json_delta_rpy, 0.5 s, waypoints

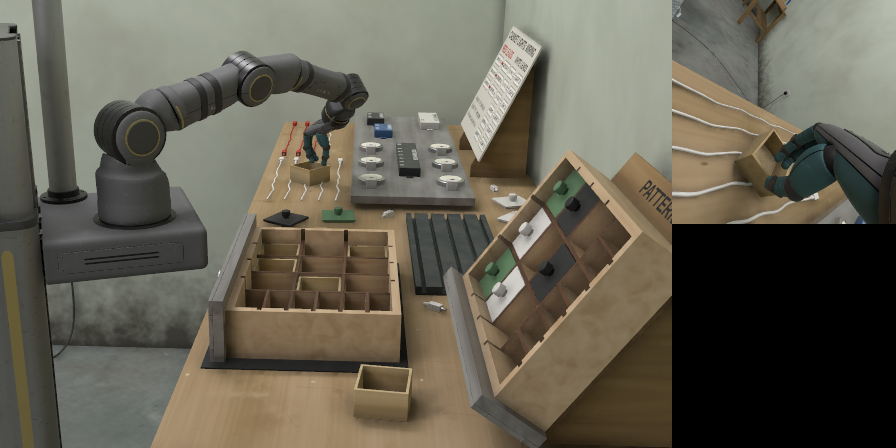R 523 358 60, 13 15 -98, -49 87 7, 20, tips 13 23 105, 18 55 106, 4 55 105. Base. Camera -85 -1601 593, 30 90 -32, 95 -31 1

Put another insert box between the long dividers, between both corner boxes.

{"arm": {"position": {"x": 0.6, "y": 0.3, "z": -18.5}, "thumb": {"thumb_x": 0.1, "thumb_y": -0.1, "thumb_z": 0.0}, "index": {"index_x": 0.2, "index_y": -0.2, "index_z": 0.0}, "middle": {"middle_x": -0.2, "middle_y": 0.5, "middle_z": 0.0}}}
